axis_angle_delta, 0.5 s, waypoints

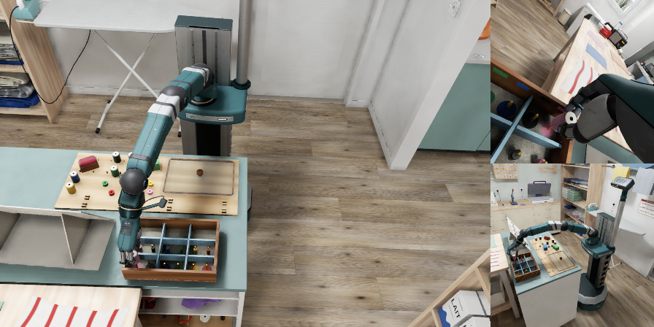R 846 -101 91, 2 0 -100, 99 -15 2, 21, tips 15 29 125, 21 65 125, 5 65 126. Base. Camera 1401 212 1133, -68 0 -73, -5 100 6

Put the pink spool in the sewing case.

position: 0.1 0.1 -0.7; rotation: 0.80 -0.03 0.59 0.1; gripper: 0.6; thumb: 0.0 0.7 -0.1; index: 0.0 -0.3 -0.1; middle: -0.1 -0.5 -0.2
base: 0.0 0.0 0.0
